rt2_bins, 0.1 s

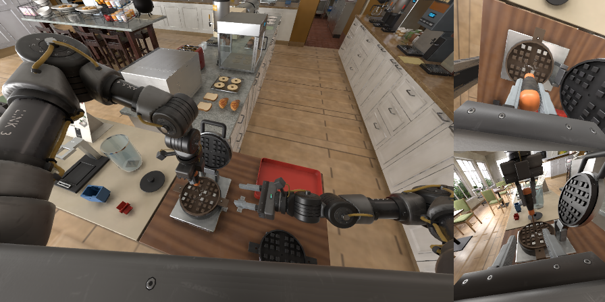R 343 -32 1097, 24 93 -28, 97 -26 0, 54. L 401 142 1102, -1 2 -100, 98 -20 -1, 29. Base. Camera 126 4 1611, 62 4 -78, 6 -100 0

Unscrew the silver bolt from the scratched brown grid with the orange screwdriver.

0 128 128 128 128 128 128 130 128 128 129 128 128 84 255 128 128 128
